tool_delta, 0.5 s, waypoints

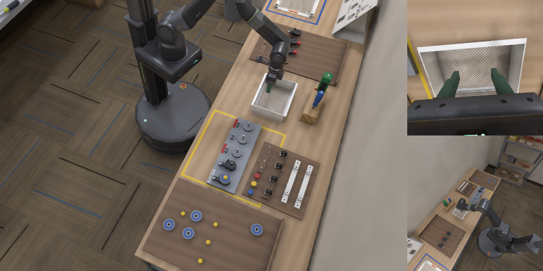R 342 1302 1053, 0 100 -1, 39 0 92, 61. Base. Camera 2189, 0 86 50, 100 0 0

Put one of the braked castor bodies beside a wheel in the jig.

R489694499499500500500 B500500500
